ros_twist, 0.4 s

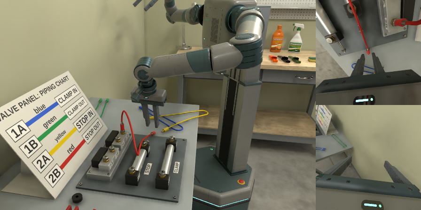R 423 -435 483, 76 14 -64, 30 -94 16, 128. L 590 393 63, -15 -20 -97, 80 -60 0, 28. Base. Camera 839 1250 549, -28 -87 -41, -95 30 0

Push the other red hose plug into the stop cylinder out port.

right_twist: {linear: {x: 0.000, y: 0.000, z: 0.000}, angular: {x: 0.00, y: 0.00, z: 0.00}}
right_gripper: {position: 0.128}
left_twist: {linear: {x: -0.006, y: -0.009, z: -0.073}, angular: {x: 0.00, y: 0.01, z: 0.02}}
left_gripper: {position: 0.028}
cmd_vel: {linear: {x: 0.000, y: 0.000}, angular: {z: 0.000}}
